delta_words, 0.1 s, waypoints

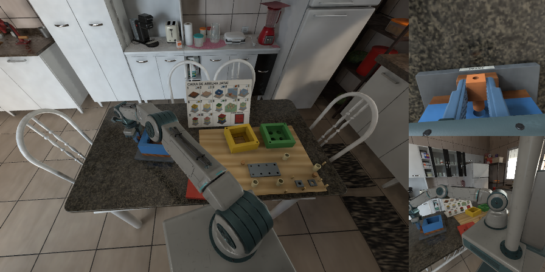R -396 765 611, 0 100 0, 8 0 100, 23. Base. Camera 838, 0 77 64, 100 0 0

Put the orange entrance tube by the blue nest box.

R right 9 near 2 cw 1 close 23 B500500500
